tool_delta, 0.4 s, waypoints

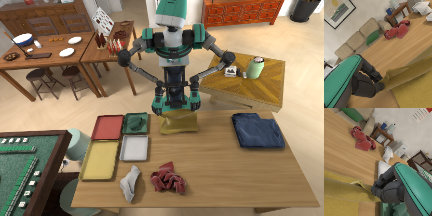R -104 957 692, -4 98 -17, -23 -17 -96, 0, tips 16 44 124, 22 48 125, 4 52 127, -13 47 122, -28 49 110. L 138 955 715, -1 97 -25, 5 25 97, 2, tips 15 -38 125, 18 -55 127, 4 -55 126, -13 -47 122, -28 -49 109. Base. Camera 1108, -7 79 61, 100 9 0

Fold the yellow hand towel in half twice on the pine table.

R493470525500501494500t502521491i498490495m501489494r500500500l500500500 L502533523496499498498t503473489i501519493m500508496r500500500l500499500 B500500500
